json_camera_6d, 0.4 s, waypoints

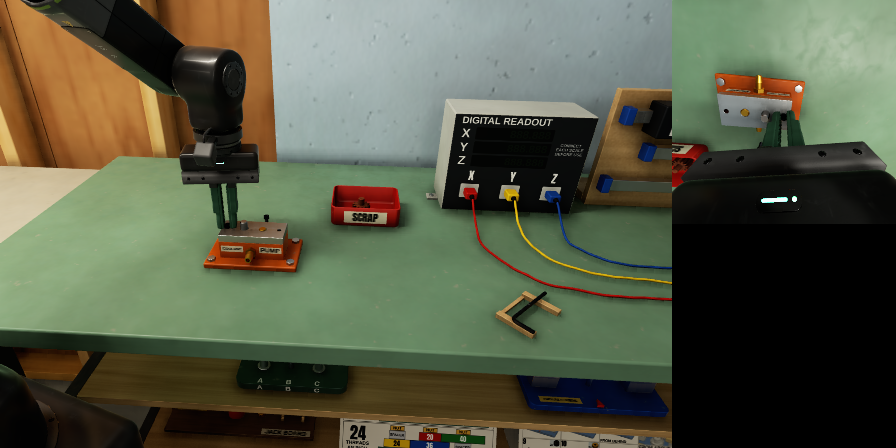R -176 -7 713, -3 87 49, -99 4 -13, 8. Camera 415, 2 -87 -49
{"arm": {"position": [-0.176, -0.007, 0.713], "rotation": [0.127, 0.491, -0.862, -0.991, 0.035, -0.126], "gripper": 0.008}}

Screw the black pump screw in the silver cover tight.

{"arm": {"position": [-0.176, -0.008, 0.713], "rotation": [0.128, 0.490, -0.862, -0.991, 0.035, -0.127], "gripper": 0.016}}
